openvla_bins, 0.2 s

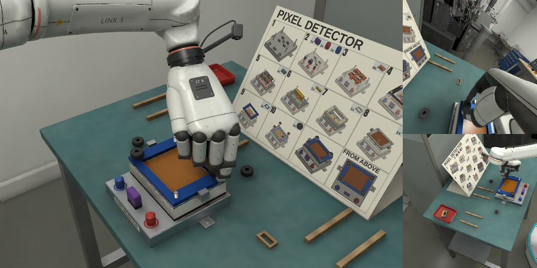R 27 61 790, 3 80 60, 34 55 -76, 10, tips 22 45 176, 22 88 178, 9 64 89, -15 60 80, -31 59 72. Base. Camera 611, -2 -81 -59

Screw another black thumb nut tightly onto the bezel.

128 128 128 127 138 135 0 128 128 128 128 128 128 128 128 128 128 128 128 128 128 128 128 128 128
